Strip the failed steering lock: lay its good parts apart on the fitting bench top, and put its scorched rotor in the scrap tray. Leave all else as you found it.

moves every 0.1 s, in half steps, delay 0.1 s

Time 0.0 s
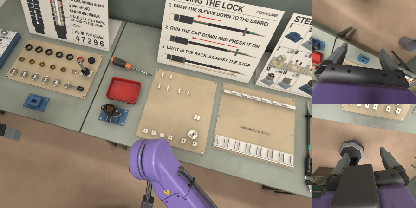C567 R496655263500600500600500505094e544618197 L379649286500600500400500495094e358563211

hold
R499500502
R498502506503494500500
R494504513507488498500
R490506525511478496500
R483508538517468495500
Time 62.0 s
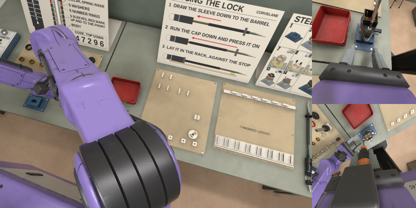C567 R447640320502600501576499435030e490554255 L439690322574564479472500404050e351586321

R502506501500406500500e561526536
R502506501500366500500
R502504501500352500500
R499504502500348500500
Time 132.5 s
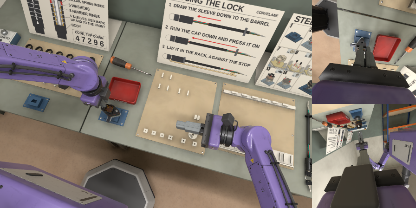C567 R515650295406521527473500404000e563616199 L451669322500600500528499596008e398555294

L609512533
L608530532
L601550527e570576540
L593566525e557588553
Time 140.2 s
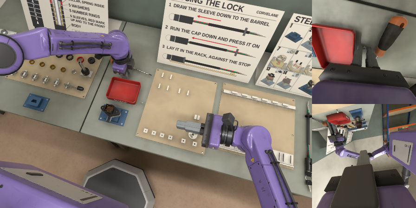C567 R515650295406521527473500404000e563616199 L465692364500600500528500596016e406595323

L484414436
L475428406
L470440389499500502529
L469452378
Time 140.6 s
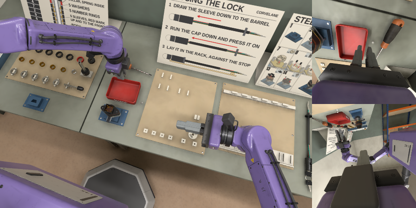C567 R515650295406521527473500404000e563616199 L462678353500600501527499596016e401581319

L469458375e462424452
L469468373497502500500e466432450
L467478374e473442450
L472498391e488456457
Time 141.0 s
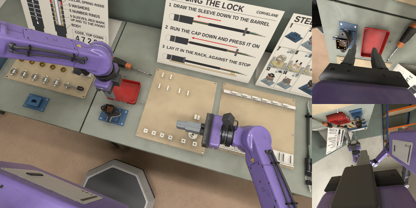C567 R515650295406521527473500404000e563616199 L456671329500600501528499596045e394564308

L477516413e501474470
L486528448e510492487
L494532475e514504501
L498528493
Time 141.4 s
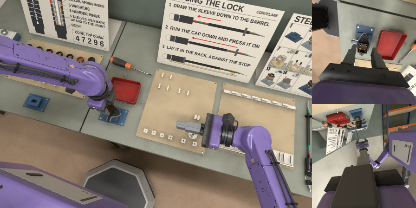C567 R515650295406521527473500404000e563616199 L454673318500600500528500596045e394560304

L498524499
L498516499
L500508500
hold
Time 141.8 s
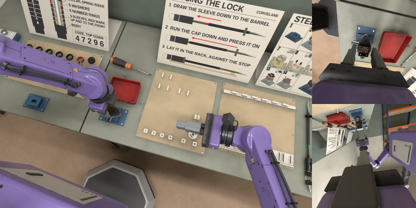C567 R515650295406521527473500404000e563616199 L453677318500600500528500596045e396562305

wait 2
L500498500
L500498500500500500460
L500496500500500500460
L500496500500500500460
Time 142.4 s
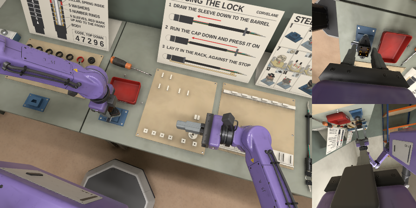C567 R515650295406521527473500404000e563616199 L453677318500600500528500596044e396562305

L500496500500500500490
L500498500500500500490
L500498500500500500490
L500498500
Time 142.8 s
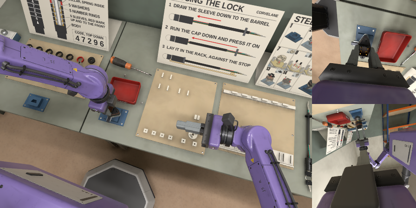C567 R515650295406521527473500404000e563616199 L454677318500600500528500596031e396562305

hold
L498498499
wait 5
L500480500
L500466500
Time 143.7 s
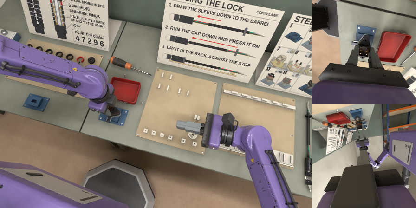C567 R515650295406521527473500404000e563616199 L453676318500600500528500596031e396561305

L500466500
hold
hold
hold
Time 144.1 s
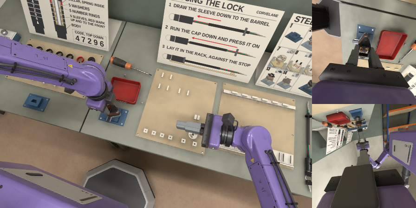C567 R515650295406521527473500404000e563616199 L453671318500600500528500596031e393560303

hold
L478498485
L455498469
L426498449
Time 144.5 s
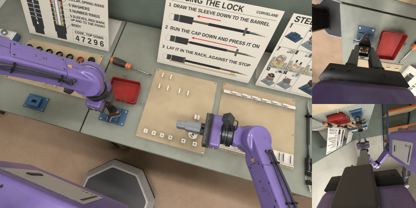C567 R515650295406521527473500404000e563616199 L452671317500600500528500596031e393559303

L412506437
L423542446
L449582464
L477606484
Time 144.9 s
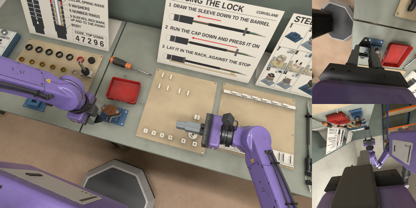C567 R514650295406521527473500404000e563616199 L438677307500600500528500596031e389555298

L494604495
L500582497
L498558499
L498532499
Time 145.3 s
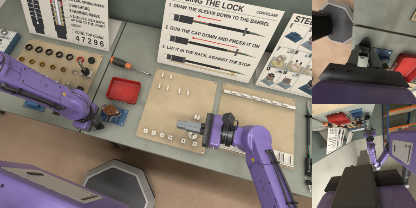C567 R515650295406521527473500404000e563616199 L437692306499600499528501596031e400560301

hold
hold
hold
L500502500500500500514
L500502500500500500508
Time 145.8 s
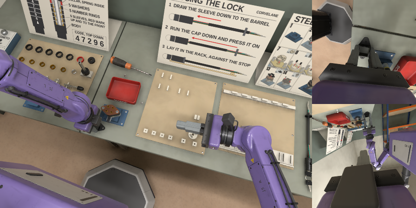C567 R515650295406521527473500404000e563616199 L437694306500600499528501596031e404562302

hold
hold
R496500502 L500496500
R477508510 L500480500
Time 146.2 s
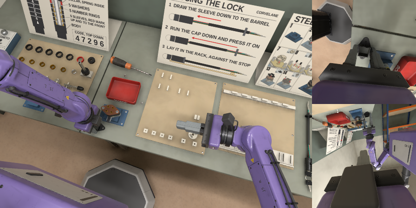C567 R515650295406521527473500404000e563616199 L437695306500600499528501596039e404563302

R452518518 L500462500e463480496
R422528530e509478550 L500442500e442470492
R400536538 L499426502e429466487
R385542544500502500500 L499416502e420464482
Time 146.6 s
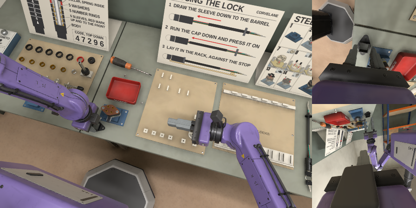C567 R506653299406521527473500404000e564613204 L437688306500600500528500596039e399560301

R381544546 L500414503500500500471e421470480
R380546548 L514420514e438480489
R380546548 L532432528e462494500
R381546546 L549454544
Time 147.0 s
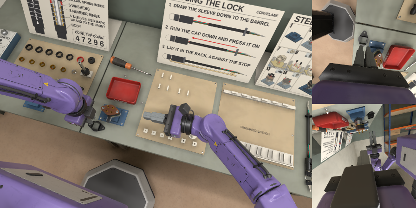C567 R483662308406521527473500404000e564609226 L439672308500600500528500596009e384554298

R383548545 L556478552
R390548538 L549502547
R404546531 L537518534
R430538521 L521530519
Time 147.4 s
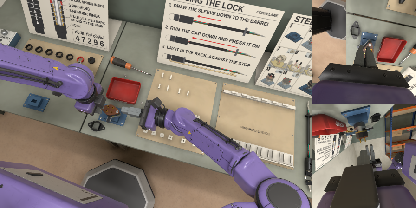C567 R466669314406521527473500404000e561613240 L447670315500600499528501596009e387556301

R457532512 L508536509
R481528505 L502534501
R493526502 L500530500
R497518500 L501520498
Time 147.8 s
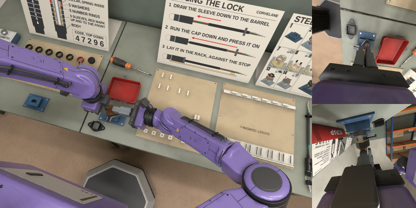C567 R458675316406521527472500404000e558618248 L448676317500600500528500596009e392560304

hold
R500508500
L499500502
hold
hold
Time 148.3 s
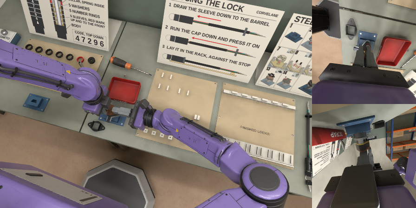C567 R458675316406520527472501404000e557620249 L448677317500600500528500596009e394561304

hold
hold
L500500503
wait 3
L499500502500500500491
hold
hold
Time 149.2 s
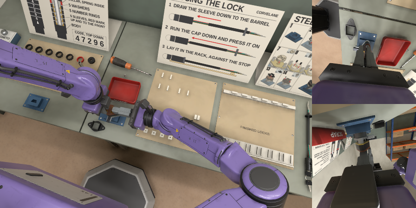C567 R458675316406520527472501404000e557620249 L448677317500600500528500596005e393561304

hold
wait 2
L502490501
L500478500
L500464500
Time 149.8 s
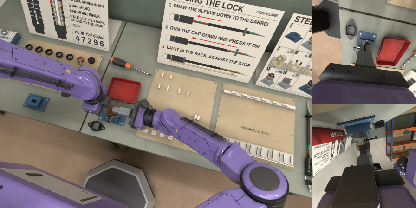C567 R458675316406520527472501404000e557620249 L448677317500600500528500596003e393560304

L500460500
L499472502
L500486503
hold
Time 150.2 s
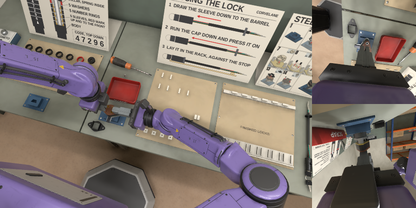C567 R458675316406520528472501404000e557620249 L448671317500600500528500596003e390558302

hold
hold
L491498521
L482496542
L471498572
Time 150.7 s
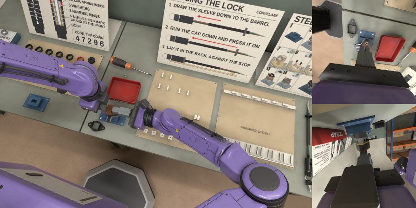C567 R458675316406520527472501404000e557620249 L448670318500600500528500596003e389558303

L462504590
L460528596
L464556587
L473576563e505548548
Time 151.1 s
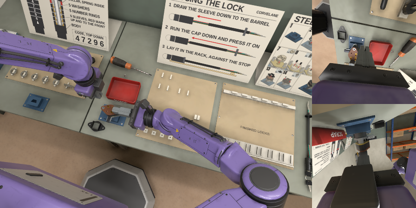C567 R458675316406520528472501404000e557620249 L442671331500600499528501596003e383562308

L483584540e516548541
L492580519e525542533
L498574506e530536524
L502558501e528528517
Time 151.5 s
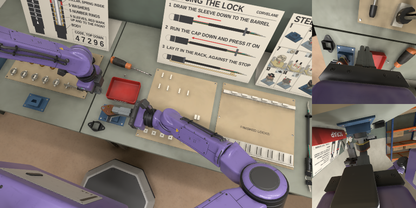C567 R458675316406520528472501404000e557620249 L439685340500600499528501596003e385570316

L500546500e521522512
L500528500e512514507
Le505506504
hold
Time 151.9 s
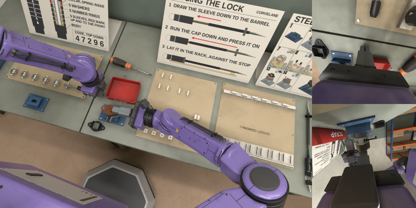C567 R458675316406520528472501404000e557620249 L439693340500600500528500596003e389574318

hold
hold
L502500501500500500515
L502500501500500500508
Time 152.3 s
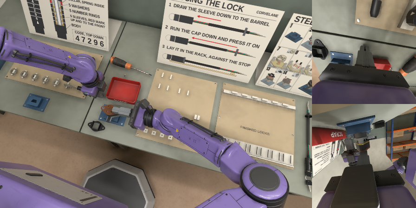C567 R458675316406520528472501404000e557620249 L439694340500600500528500596003e389574318

hold
hold
L500486500
L500460500
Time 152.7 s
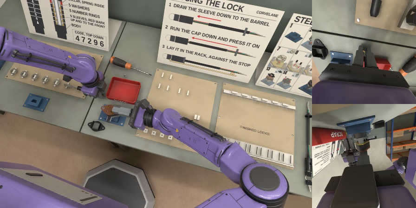C567 R458675316406520528472501404000e557620249 L439694340500600500528500596011e390574318

L505428494
L512398482
L525392459
L543402430
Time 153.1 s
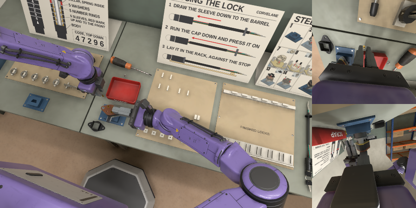C567 R458675316406520527472501404000e557620249 L439683339500600500528500596011e386568314

L550436415
L550476415
L538510436e537494483
L523530465e530508501
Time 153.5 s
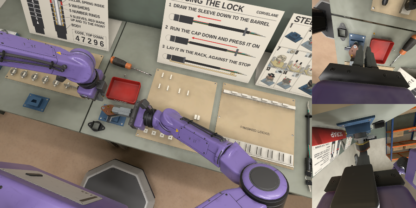C567 R458675316406520527472501404000e557620249 L447670326500600501528499596011e387560305

L507536488
L501536498
L499526502
L500516500
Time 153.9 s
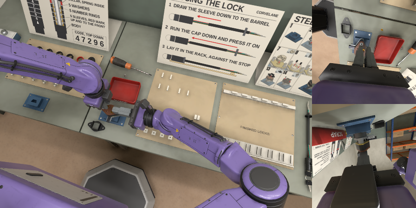C567 R458675316406520527472501404000e557620249 L450675322500600500528500596011e392562306

hold
hold
hold
L502500501500500500489
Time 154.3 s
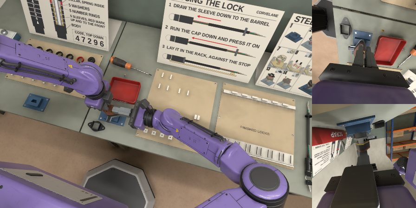C567 R458675316406520528472501404000e557620249 L450677321500600500528500596011e393562306

hold
hold
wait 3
L499492502
L499480502
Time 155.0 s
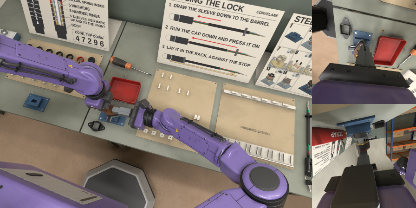C567 R458675316406520528472501404000e557620249 L450677321500600500528500596003e393562306

L500466503
L498456506
L490458528
L482466555
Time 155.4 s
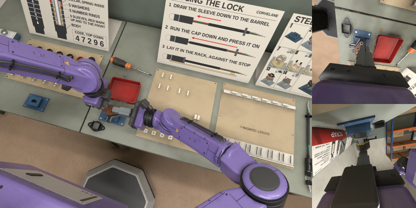C567 R458675316406520528472501404000e557620249 L450673322500600500528500596003e391560305

L472494580
L468522595
L467548596
L471564592
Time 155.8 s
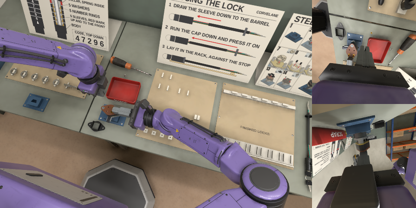C567 R458675316406520528472501404000e557620249 L446670333500600500528500596003e385562309

L477574571
L483576550
L492576527
L497572510e518540525
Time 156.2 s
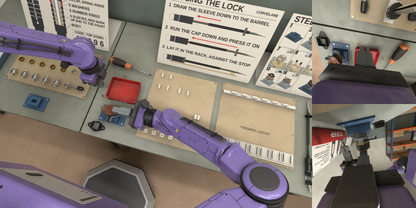C567 R458675316406520528472501404000e557620249 L441681346500600499528501596003e386571317

L500560503
L500544500
L500526500
hold
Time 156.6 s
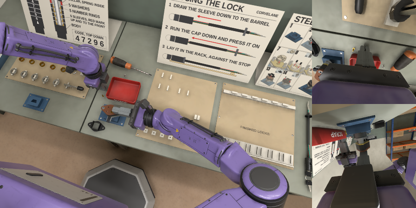C567 R458675316406520528472501404000e557620249 L441692347500600500528500596003e389577320

hold
hold
L502502501500500500515
L502502501500500500508
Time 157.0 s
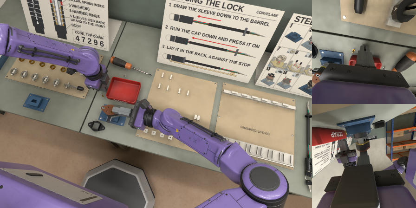C567 R458675316406520528472501404000e557620249 L441694347500600500528500596003e389578321

hold
hold
L499496502
L499472502
L501444498
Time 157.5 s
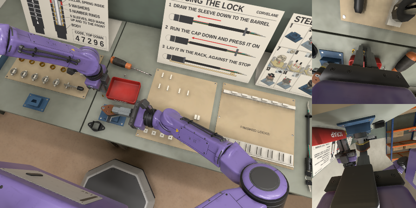C567 R458675316406520528472501404000e557620249 L441694347500600500528500596011e390578321

L510420477
L519408451
L530410424
L536420406499500502503
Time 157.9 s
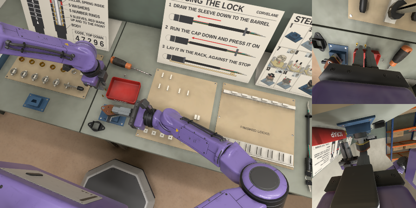C567 R458675317406520527472501404000e557620249 L443680343501600501528499596011e386568313

L542440393
L544462387499500502496e523460452
L538488397
L532510418
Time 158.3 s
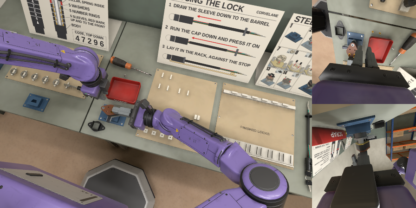C567 R458675316406520527472501404000e557620249 L450670325500600501528499596010e390560304

L520526449
L510536475
L503536492
L500532500498500499500
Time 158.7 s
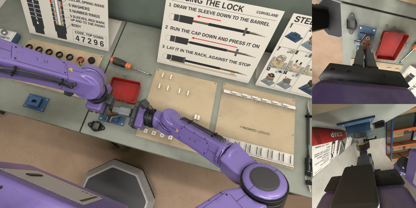C567 R458675316406520527472501404000e557620249 L453673316499600501528499596010e395560303

L500520503
hold
hold
L500502500
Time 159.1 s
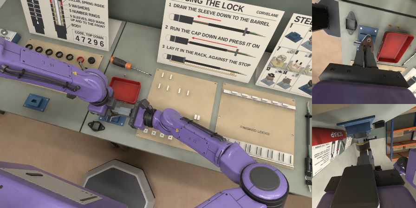C567 R458675316406520527472501404000e557620249 L453677316500600500528500596010e397561304

hold
L500502500500500500490
hold
hold
hold
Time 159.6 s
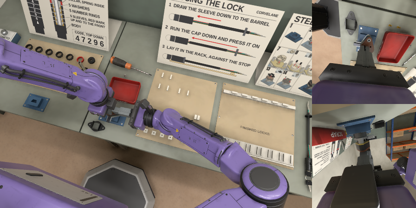C567 R458675316406520528472501404000e557620249 L453677316500600500528500596003e397561304

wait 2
L499492502
L500480500
L500466500
L499458504
L492458529
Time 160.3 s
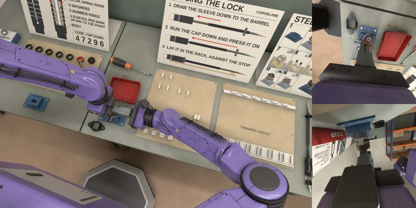C567 R458675316406520528472501404000e557620249 L453674316500600500528500596003e395560303

L485464560
L477482589
L472502606
L469524613
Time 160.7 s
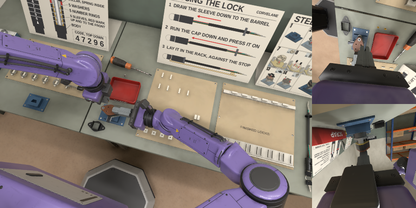C567 R458675316406520528472501404000e557620249 L450669328500600500528500596003e388561307

L471538613
L472548608
L473556604
L477564584
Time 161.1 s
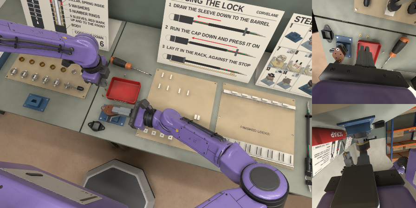C567 R458675316406520528472501404000e557620249 L445676347500600499528501596003e386570316

L485570560e504556539
L491574534
L499570514
L502560504
